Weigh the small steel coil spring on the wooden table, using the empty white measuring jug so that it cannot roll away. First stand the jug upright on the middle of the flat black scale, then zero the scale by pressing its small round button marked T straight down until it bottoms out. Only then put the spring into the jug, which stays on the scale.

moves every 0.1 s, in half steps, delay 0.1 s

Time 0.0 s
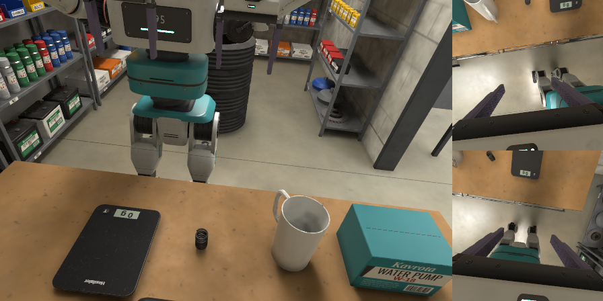C537 R441563430500600500400500508128e369517432 L518569435500600500400500508128e579510478

hold
L500500496498500501500
L504502480495500504500
L508504452486502509500
L515508422477502513500e522538500
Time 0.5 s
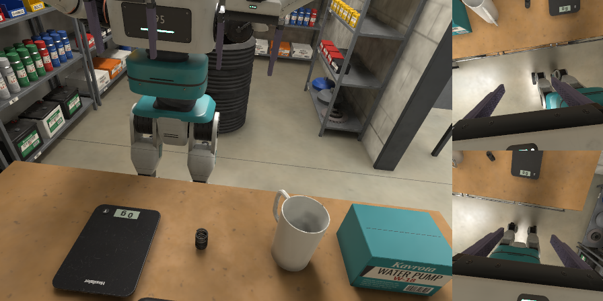C537 R441563430500600500400500508128e369517432 L518569432498600497400498508128e579511478

L527510396470502517500e528552502
L541512378466500517500e533566500
L557518366460500513500e532578498
L571528361457500507500e530586499
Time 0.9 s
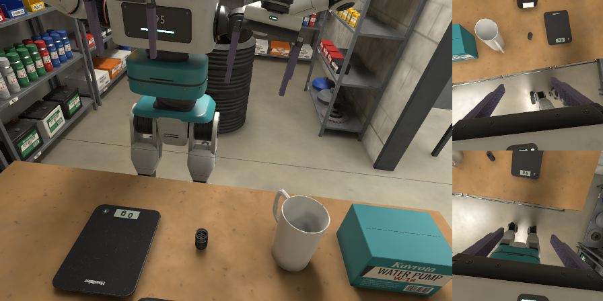C537 R441563430500600500400500508128e369517433 L525572407485596475401487511128e585522477

L581534368459500502500e526592499
L585544381461500497500e518594496
L580550399465500492500
L569550418472500489500
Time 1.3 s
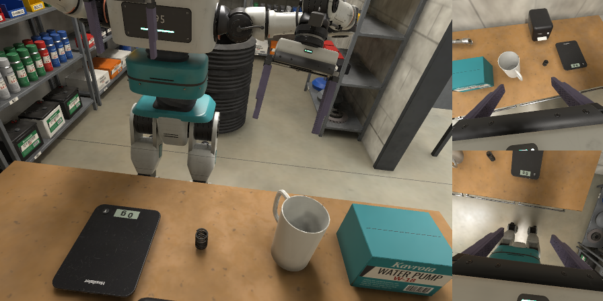C537 R441563430500600500400500508128e368517432 L542581380483584449402490515128e591541477

L557548439479500488500
L540538459484500490500
L524524475490500494500
L510510489
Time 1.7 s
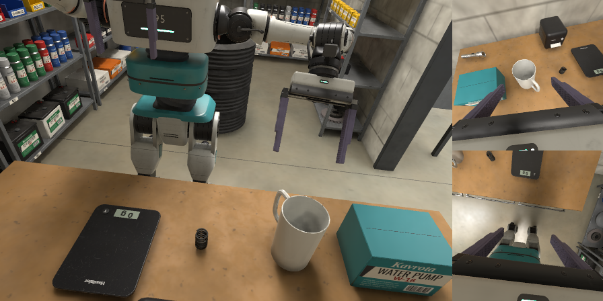C537 R441563430500600500400500508128e368517432 L553590368488577438401499517128e592555477

hold
hold
hold
L498516487
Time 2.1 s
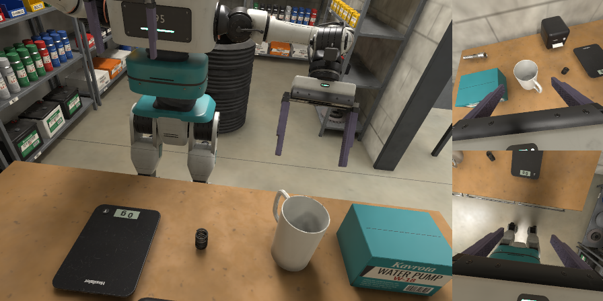C537 R441563430500600500400500508128e368517432 L554591367489577437401500517128e592555477

L498534472
L497546461499498498500
L493554454
L493558452
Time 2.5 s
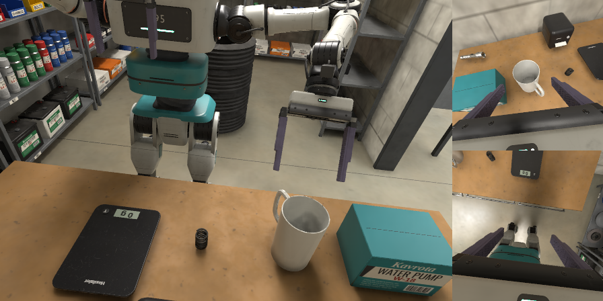C537 R441563430500600500400500508128e369517432 L553599361490577437401500516128e590537473

L494558452
L494556450
L492556451
L493556452
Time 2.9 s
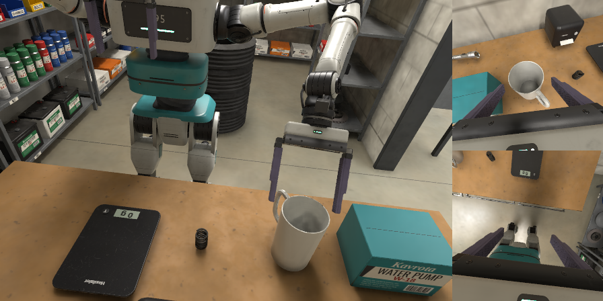C537 R441563430500600500400500508128e369517432 L551612350490577437401500516128e583528458

L494552456
L494542465
L497528475
L498514487
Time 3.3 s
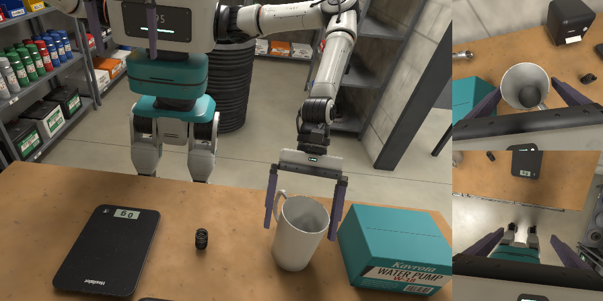C537 R441563430500600500400500508128e369517432 L550623341490577437401500516128e576529445

L500502496
hold
L500500500500500500460
L500502500500500500460
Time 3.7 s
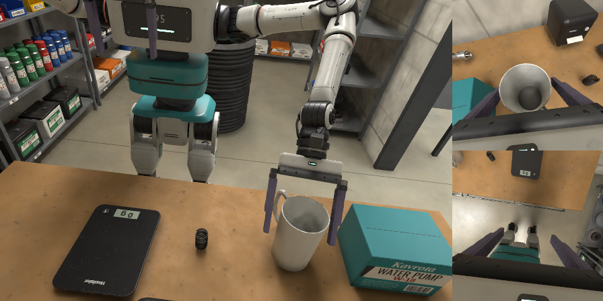C537 R441563430500600500400500508128e368517432 L550623340490577437401500516128e574530443

L500500500500500500460
L500500500500500500468
hold
hold
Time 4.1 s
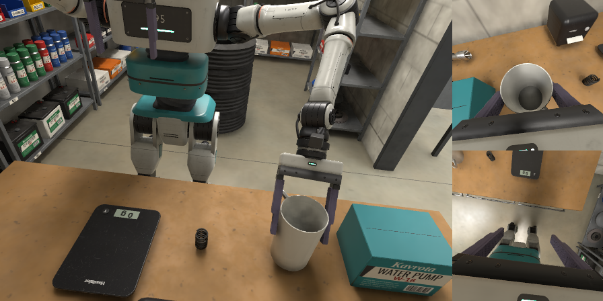C537 R441563430500600500400500508128e368517432 L550624340490577437401500516098e574530443

L500498500
L497486499
L496468500
L491456500
L487454500
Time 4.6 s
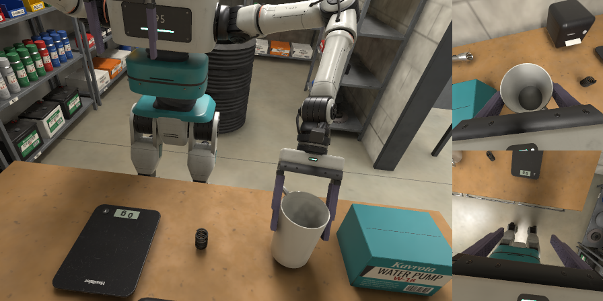C537 R441563430500600500400500508128e368517432 L549619340490577437401500516098e575529444

L486464498
L488476499
L493488499
hold
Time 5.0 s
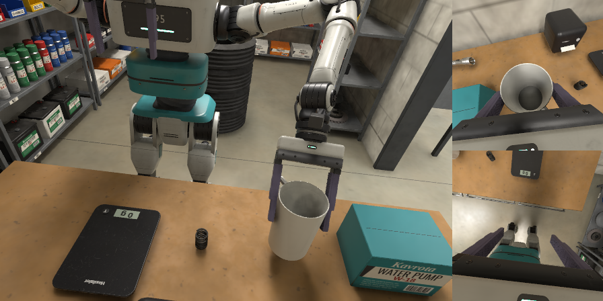C537 R441563430500600500400500508128e368517432 L546612340490577437401500516098e575526446

hold
hold
L498500523500504500500
L493502550500508500500
L487504575500510500500e542518564
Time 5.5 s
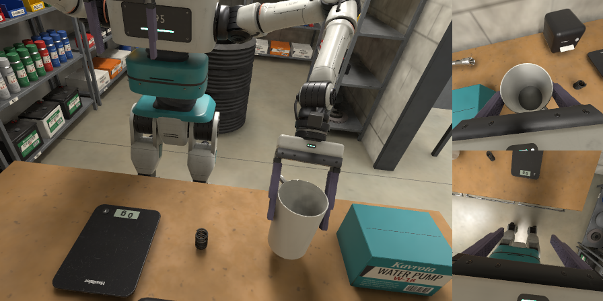C537 R441563430500600500400500508128e369517432 L546612342489577437402500517098e576525447

L484506592501512502500
L483506588501512502500
L482506578500510500500
L483506570502508499500e532566571
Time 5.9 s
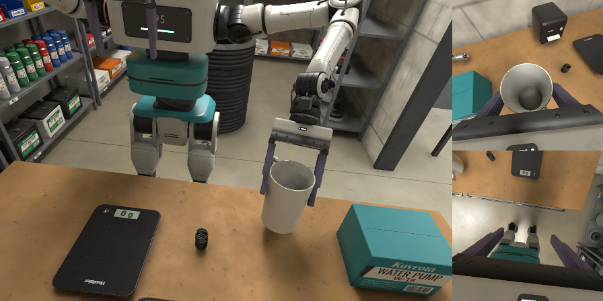C537 R441563430500600500400500508128e368517432 L543613360484576437403500526098e586532464

L479504559503508501500e520548555
L477502549501506502500e504498531
L480502545500504500500
L484502545502504499500
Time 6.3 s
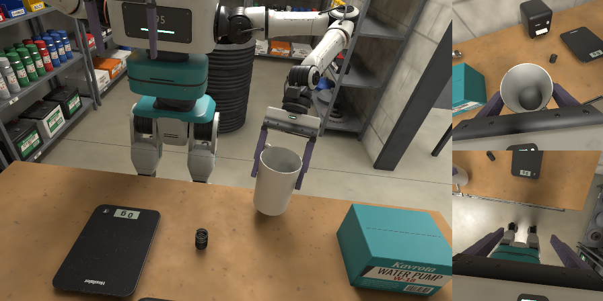C537 R441563430500600500400500508128e369517432 L539614373480576438405500531098e590541476

L467500551
L439496558e502506514
L431492542500496500500e512556501
L441490511500492500500e516616483
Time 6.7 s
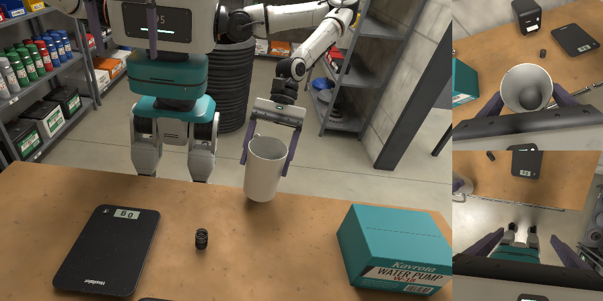C537 R441563430500600500400500508128e369517432 L531614385479577439405500532098e590535479

L454492491500492500500e504666471
L455492486501490502500e481674456
L449488478500488500500e456652428
L435486467500486500500e431630398
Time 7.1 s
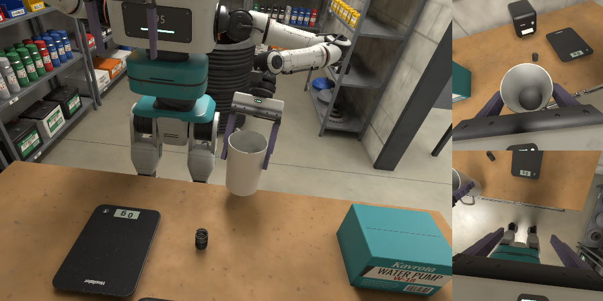C537 R441563430500600500400500508128e369517432 L519612385483577438403500526098e590567473

L428488457500482500500e417594383
L423488451500480500500
L416486445500480500500
L412490442500480500500e400510393
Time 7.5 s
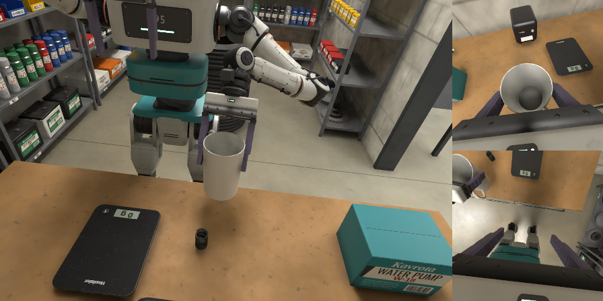C537 R441563430500600500400500508128e369517432 L504609376492577437401500513098e571589448

L412494442498480501500e411472403
L414496442499480503500e419454415
L415498439499480503500e417446425
L419502437499480503500e415438434
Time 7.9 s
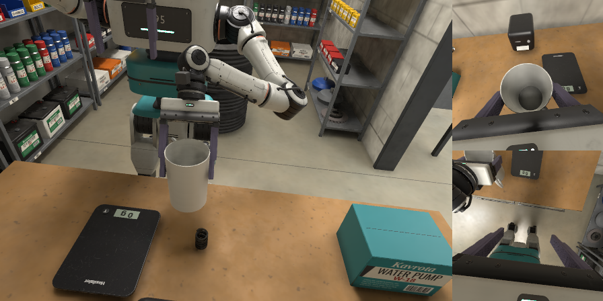C537 R441563430500600500400500508128e369517432 L485608363503577436400501496098e549585426

L419504437501482502500e411436445
L419506439501482502500e408436456
L422508440499482503500e402440467
L427510442499482503500e400458482
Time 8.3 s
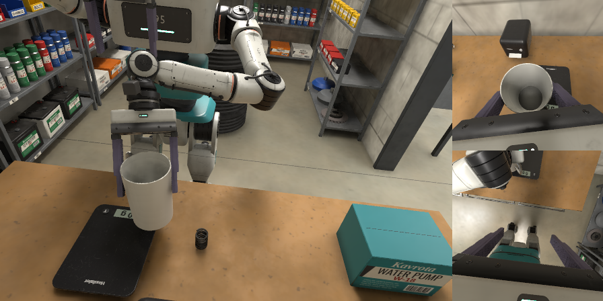C537 R441563430500600500400500508128e369517432 L466608349514577437402501480098e528571413

L432514446500484504500e397482494
L442530457500488504500e411496503
L457544470499490503500e428498508
L478542482e458502505
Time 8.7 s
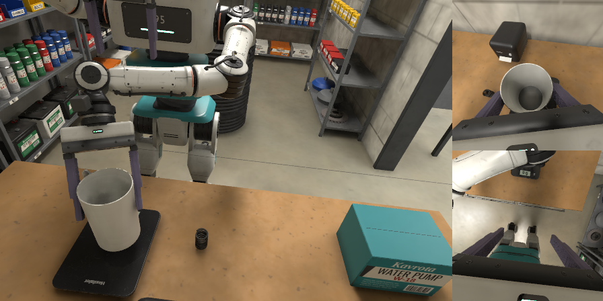C537 R441563430500600500400500508128e369517432 L452612338522577439405501467098e505565411

L492536493501500502530
L500524500
L498510501
L500504500501500502500
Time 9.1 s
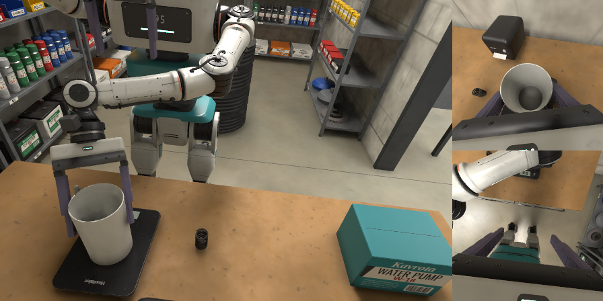C537 R441563430500600500400500508128e369517432 L449619335523576439406501465098e499566412

hold
hold
hold
hold
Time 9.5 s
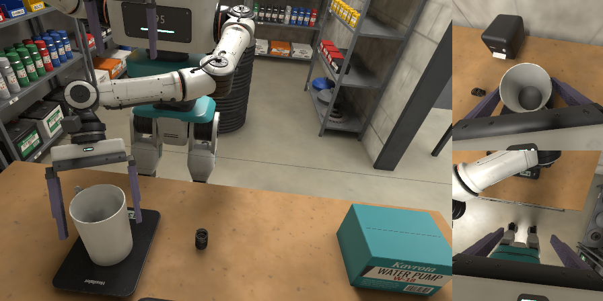C537 R441563430500600500400500508128e369517432 L449619335523576440406500465128e499566412

R481488502e481488516 L494484516
R459476502e461474534 L488468530
R440464505e444462554 L480450545
R427456506e436458566 L477436558e502462495
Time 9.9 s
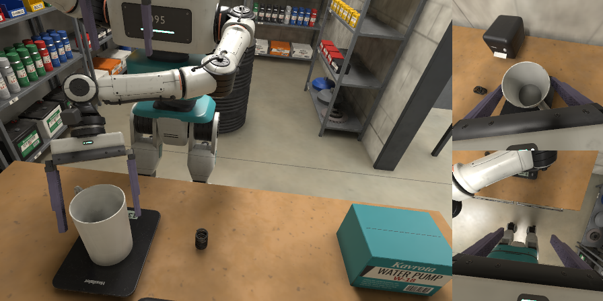C537 R436561430500600500400500508128e364515436 L447616339522577440406500465128e500565412

R425454505e441470562 L478430564e497450495
R429458505e452480557 L475430568e492442497
R446468504e467488542 L469438570504502500500e489440501
R466478503e481490529 L469448573510506502468e488440503
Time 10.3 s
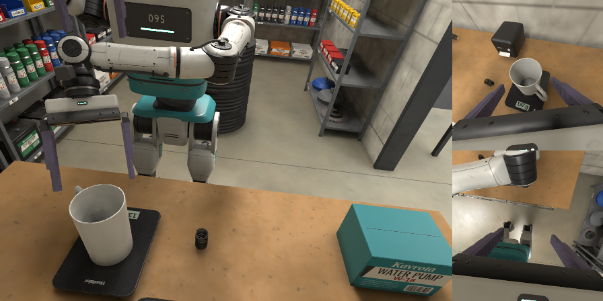C537 R420551431501600500400501508128e351508450 L442601353522576439406499465128e500555411

R485490501 L468482567520512504500e495462503
L465518557527518505460e498496501
R499500498 L467540547528520507460e504520498
L471548541528520507460e501528497
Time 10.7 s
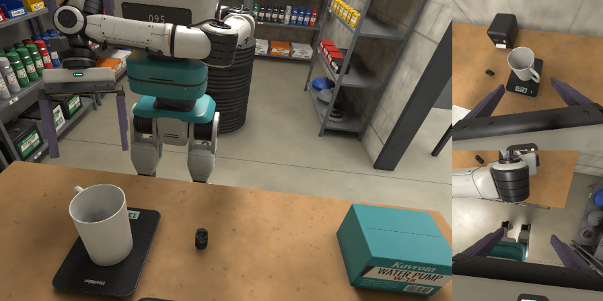C537 R416548432500600500400501508128e348507454 L435597367515584448403501474119e499548411

L478556528525518506460e508534498
L485566516522516505460
L498570496515510504460
L509566478506504504460
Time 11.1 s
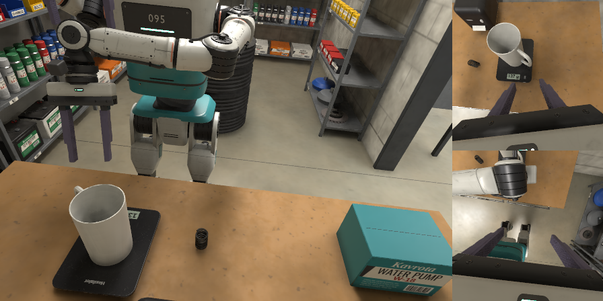C537 R416548432500600500400500508128e348507454 L430609374505593463401501488054e500555411

L517564470503502501465
L516562468
L516560468
L516556468
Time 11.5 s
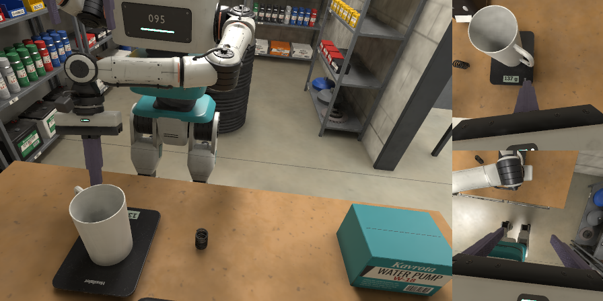C537 R416548432500600500400500508128e349507454 L432624368503594467400500491000e502562411

L512544474
L508532485
L505516491
hold
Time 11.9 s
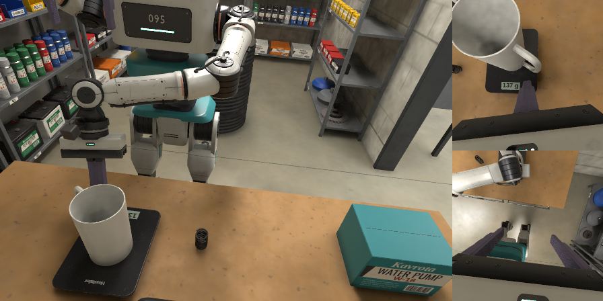C537 R416548432500600500400500508128e349507454 L435634363503594467400500491000e503566412

hold
hold
L500510500
L500520500
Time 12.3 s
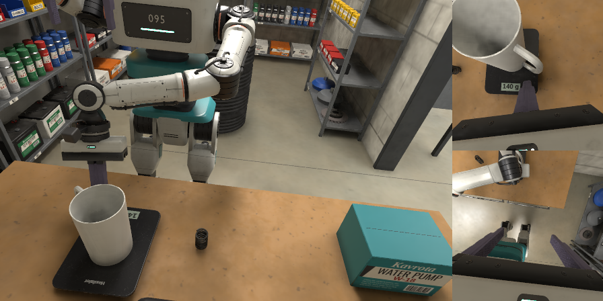C537 R416548432500600500400500508128e349507454 L435635362503594466400500491000e503566412

L500522500
L500522500
L500520500
L500518500
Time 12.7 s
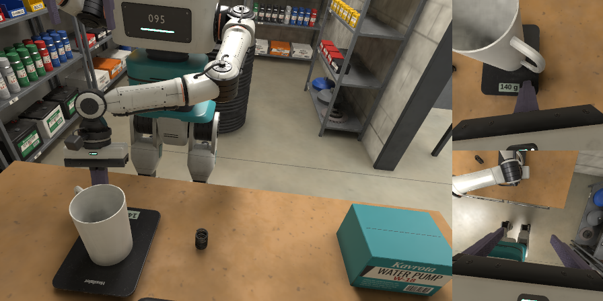C537 R416548432500600500400500508128e349507454 L435640362503594466400500491000e503569412

hold
L500510500
L500510500500500500500
hold
L500506500
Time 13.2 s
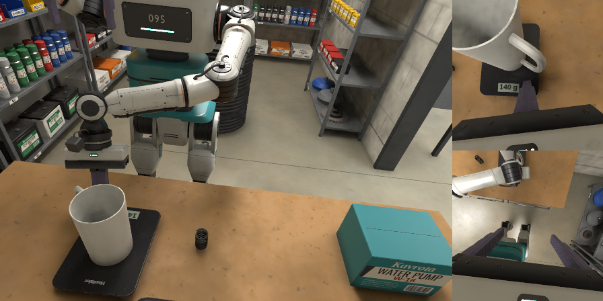C537 R416548432500600500400500508128e349507454 L435640362503594466400500491000e502569413

L504486498
L509460500
L521428501503500501500e527472491
L535412503
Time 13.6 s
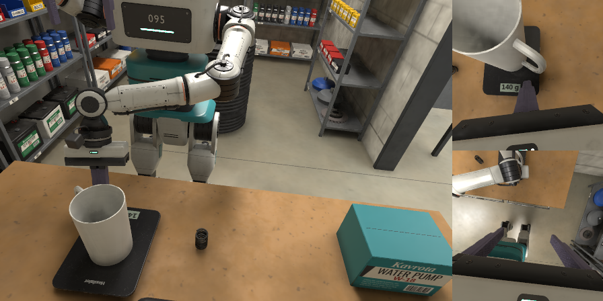C537 R416548432500600500400500508128e349507454 L436637362503594466400500491000e504567412

L560420504504500498500
L580438506504500498532
L596462509504498500500
L606484509504498500540
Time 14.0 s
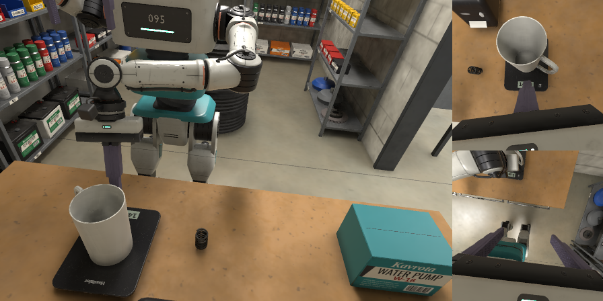C537 R416548432500600500400500508128e348507454 L448619363503595468400500491000e517560410

L609498501504500500540
L609508492504500500540
L605514478504500500528
L602516467
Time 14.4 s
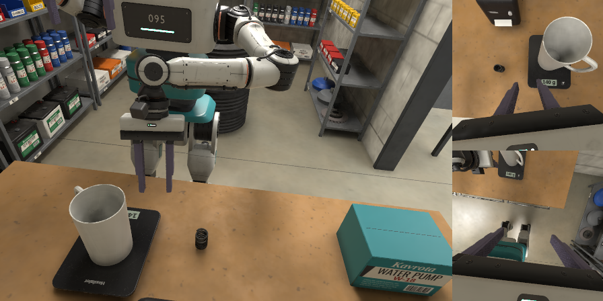C537 R416548432500600500400500508128e348507454 L472618363502595470400499490057e539559414

L592516460
L579516457504500498500
L556514464
L534508475
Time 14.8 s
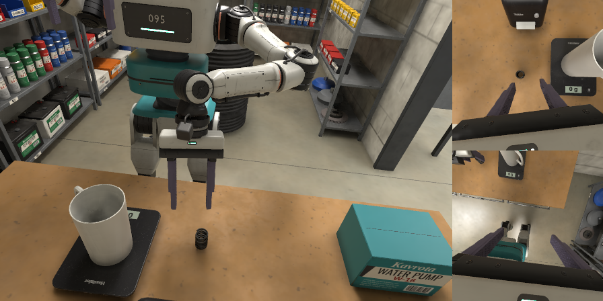C537 R416548432500600500400500508128e348507454 L493621354502596472400500491066e550560419

L519504489
hold
hold
hold
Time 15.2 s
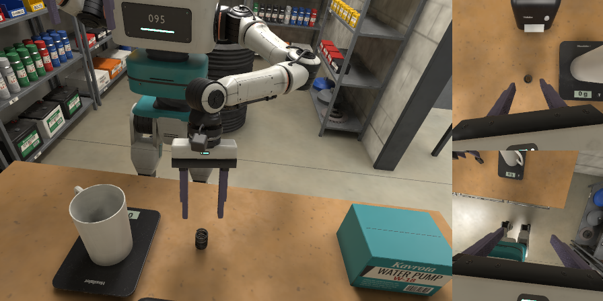C537 R416548432500600500400500508128e349507454 L498623351503596473400500491066e552560419

L499518494
L501538488
L502550486
L502552486
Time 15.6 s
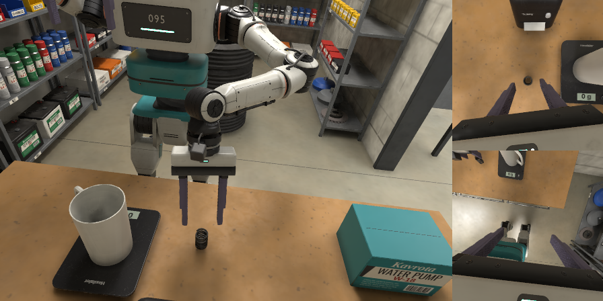C537 R416548432500600500400500508128e349507454 L498628349503596473400500491066e551562419

L502544490
L501532493
L502516495
hold
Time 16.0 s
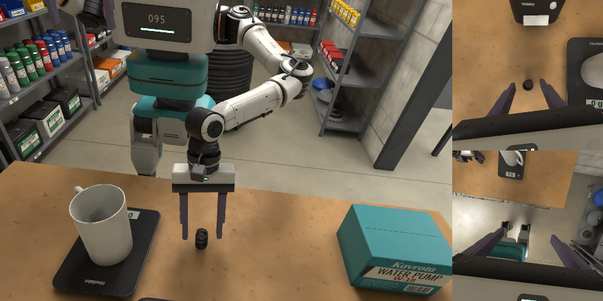C537 R416548432500600500400500508128e349507454 L498637347503596473400500491066e549566419

hold
L500500500500500500460
L500500500500500500460
L500500500500500500460
L500500500
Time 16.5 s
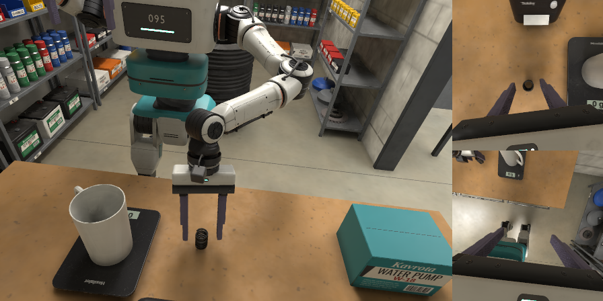C537 R416548432500600500400500508128e349507454 L498637347503596472400500491063e548566419

L500500500500500500467
hold
hold
hold
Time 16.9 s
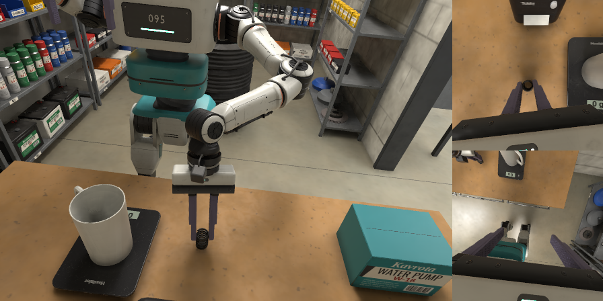C537 R416548432500600500400500508128e349507454 L498637347503596472400500491029e548566419

L498496501
L496478500
L492454497
L480436496
L471430494
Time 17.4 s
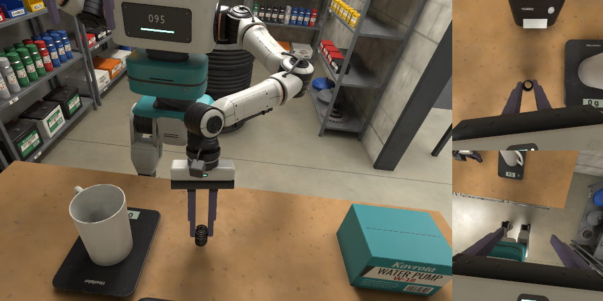C537 R416548432500600500400500508128e349507454 L497632347503596472400500491029e548564418

L471444494
L476466496
L486484498
hold
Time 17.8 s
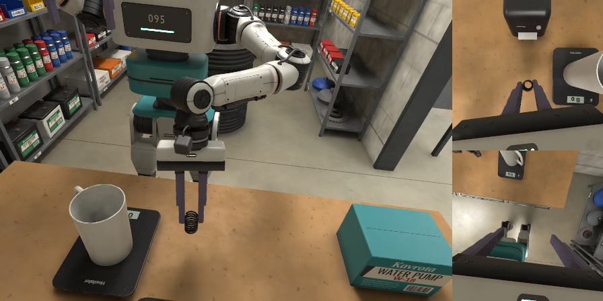C537 R416548432500600500400500508128e349507454 L491620346503596473400500491029e544559416

hold
hold
L488480497500504500500
L471458496500510500500
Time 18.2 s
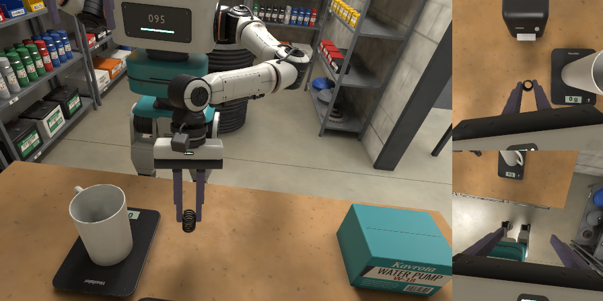C537 R416548432500600500400500508128e349507454 L490619345503596473400500491029e543559415

L453436494500516500500
L438426492500520500500
L427422491500524500500
L421424489500524500500
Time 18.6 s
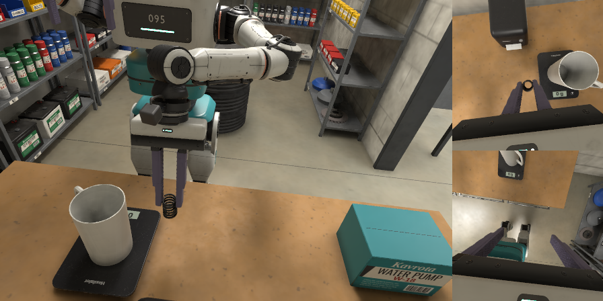C537 R416548432500600500400500508128e349507454 L479605344499596473400500504029e536553413

L417430489498524501500
L412442489498524501500
L410462488498524501500
L414484488498524501500
